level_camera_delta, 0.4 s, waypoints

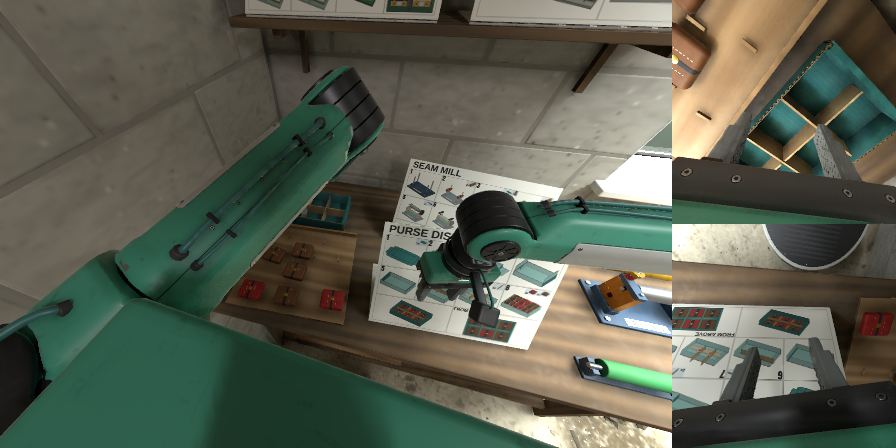R 200 429 189, 0 100 0, -100 0 -2, 52. L -127 566 592, 1 100 0, -31 0 95, 68. Base. Head 17 49. Camera 1532, 0 75 66, 100 0 0

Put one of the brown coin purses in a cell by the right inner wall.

R500499501 L498496484500523501500 B500500500 E501500
